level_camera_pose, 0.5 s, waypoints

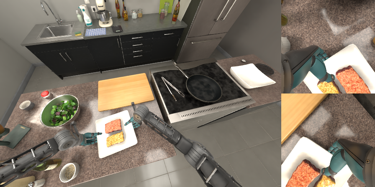R -85 721 172, -74 61 -28, 58 79 21, 59, tips 15 13 125, 21 87 125, 4 87 125, -12 88 122. L -301 722 94, 73 62 27, 59 -78 21, 56, tips 15 -13 125, 21 -85 126, 4 -84 126, -13 -85 122. Base. Head -3 58. Camera 765, 0 85 52, 100 0 0
R479680293426561472558579521059t500500500i500500500m500500500r500500500 L425680274573562527559422521056t500500500i500500500m500500500r500500500 B500500500 E500500

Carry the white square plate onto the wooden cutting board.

R477681292425560472556580521038t501518497i500490500m500495499r500499500 L426680274574561528557421521036t501482497i500508499m500507499
